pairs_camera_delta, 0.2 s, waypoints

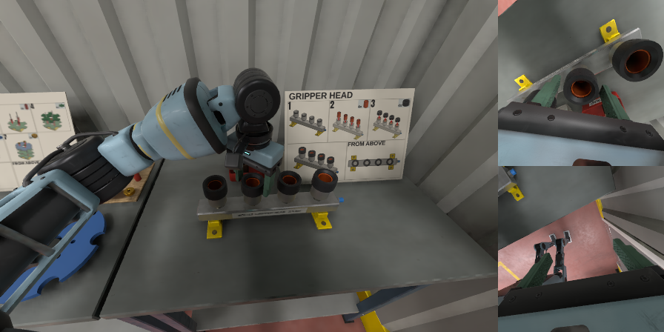R 419 56 154, 0 75 66, 99 8 -9, 110. L 9 41 427, -1 75 67, -80 -40 44, 71. Base. Head 7 41. Camera 454, 0 -75 -66

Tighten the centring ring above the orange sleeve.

R: position x=+0 y=+0 z=+0 | L: position x=+0 y=+0 z=+0 rotation rx=+0.0 ry=-11.3 rz=-9.9 | base forward=+0 left=-1 turn_left=+0.0 | head pan=-1.0 tilt=+1.0
